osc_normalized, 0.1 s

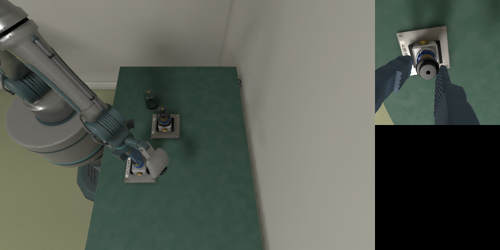R 341 -273 977, 12 -9 -99, 82 -55 15, 40. Base. Camera 474 -535 1695, 8 46 -89, 99 -15 0

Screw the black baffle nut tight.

[0.005, 0.017, 0.002, 0.000, -0.002, 0.284, 0.11, 0.000, 0.000, 0.000]
